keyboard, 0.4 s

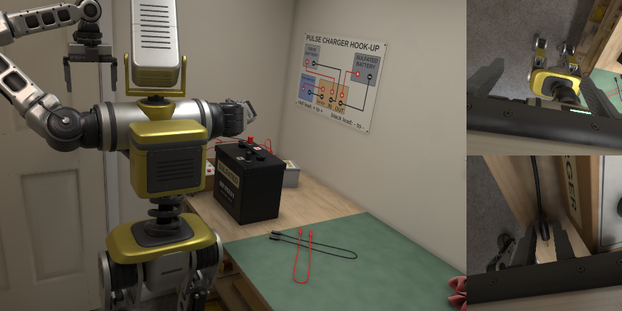R -123 739 1472, 11 99 -5, 92 -9 38, 24. L -389 237 1099, 0 100 0, 89 0 45, 110. Base. Camera 754, 3 35 93, 100 -7 0

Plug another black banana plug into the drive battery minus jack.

R> k1 x24
